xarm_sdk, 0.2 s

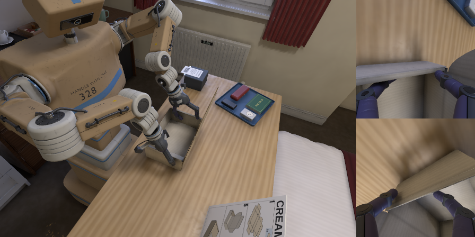R 477 -95 62, 29 18 -94, -77 63 -11, 67, tips 0 -42 146, 0 41 147. L 473 127 66, 44 14 -89, 89 7 45, 68, tips 0 44 146, 0 -41 146. Base. Camera 644 -486 736, -23 64 -73, 91 41 7
right.set_servo_cartesian([477.4, -95.3, 62.1, -173.1, 19.0, -127.2])
right.set_gripper_position(450)
right.move_thumb(0.0, -41.9, 145.8)
right.move_index(0.0, 41.4, 147.1)
left.set_servo_cartesian([472.9, 126.5, 66.5, 152.8, -5.0, 97.4])
left.set_gripper_position(457)
left.move_thumb(0.0, 43.7, 145.7)
left.move_index(0.0, -40.7, 146.2)
base.move(0.0, 0.0, 0.0)

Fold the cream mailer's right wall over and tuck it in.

right.set_servo_cartesian([476.7, -96.9, 48.2, -172.9, 9.4, -129.7])
right.set_gripper_position(439)
right.move_thumb(0.0, -41.1, 146.0)
right.move_index(0.0, 40.3, 147.3)
left.set_servo_cartesian([466.5, 127.6, 52.3, 156.5, -5.1, 97.2])
left.set_gripper_position(352)
left.move_thumb(0.0, 12.3, 140.5)
left.move_index(0.0, -40.8, 146.1)
base.move(0.2, -0.1, 0.0)
